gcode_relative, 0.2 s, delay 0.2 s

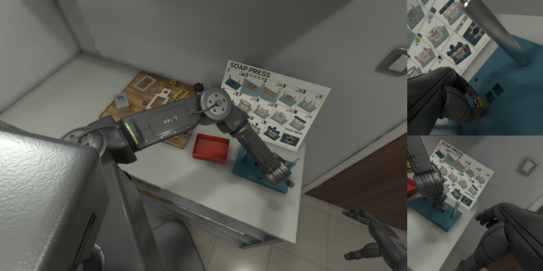R 542 -189 250, -10 26 -96, 72 68 12, 81, tips 13 -10 103, 18 89 104, 3 90 105, -11 90 102, -24 88 86. L 581 106 36, -8 15 -99, -77 -64 -3, 5, tips 13 -28 104, 13 -54 105, 5 -38 53, -9 -36 47, -18 -35 43. Base. Camera 187 -57 753, 29 47 -83, 88 -47 4

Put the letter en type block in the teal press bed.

T2 G91 G1 X0.4 Y-0.7 Z3.0 A0.0 B0.0 C0.0 S8.2
T2 M100 (thumb) 0.0 2.0 -0.1
T2 M100 (index) -0.5 -1.2 0.1
